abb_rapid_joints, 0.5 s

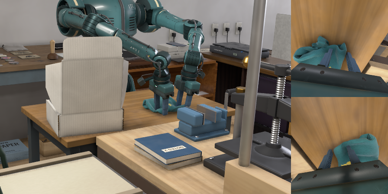R joints 91 8 -120 54 119 -67 -49, 557 -58 18, -10 11 -99, -99 3 11, 46. L joints 82 8 -101 50 100 -77 -51, 561 49 16, -11 -9 -99, 99 -4 -10, 44. Torso joints 419. Base. Camera 1969 -1110 561, -79 55 -27, 56 83 4
T_ROB_R: MoveAbsJ [91.2,7.8,-120.0,54.4,118.9,-67.3,-49.4], vmax, fine, tool0;
T_ROB_R: g_MoveTo 45.7;
T_ROB_L: MoveAbsJ [82.4,7.8,-101.1,50.2,100.4,-76.9,-51.0], vmax, fine, tool0;
T_ROB_L: g_MoveTo 44.2;
Set_torso [418.9];
Set_base [0.0,0.0,0.0];

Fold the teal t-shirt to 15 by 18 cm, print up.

T_ROB_R: MoveAbsJ [91.8,8.9,-120.2,57.5,118.3,-66.4,-47.7], vmax, fine, tool0;
T_ROB_R: g_MoveTo 35.5;
T_ROB_L: MoveAbsJ [82.5,9.3,-101.3,53.8,99.7,-76.2,-48.9], vmax, fine, tool0;
T_ROB_L: g_MoveTo 32.8;
Set_base [0.0,-0.2,0.0];
